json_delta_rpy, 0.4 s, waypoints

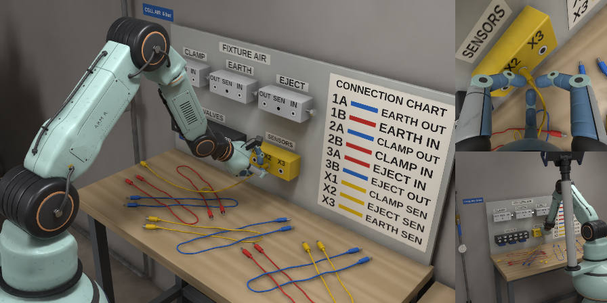R 640 -9 132, 78 -18 -60, -62 -28 -73, 17, tips 0 -17 133, 14 8 132, -15 8 132. Base. Camera -397 -860 880, 64 61 -46, 69 -72 0

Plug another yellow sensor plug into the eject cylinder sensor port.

{"arm": {"position": {"x": -7.7, "y": 2.2, "z": 5.5}, "rotation": {"roll": -0.1, "pitch": 0.2, "yaw": 0.0}, "grip": 0.15, "thumb": {"thumb_x": 0.0, "thumb_y": -1.1, "thumb_z": 0.1}, "index": {"index_x": 1.9, "index_y": 1.2, "index_z": 0.3}, "middle": {"middle_x": -1.6, "middle_y": 1.0, "middle_z": 0.3}}, "base": {"forward": 0.1, "left": 0.0, "turn_left": 0.0}}
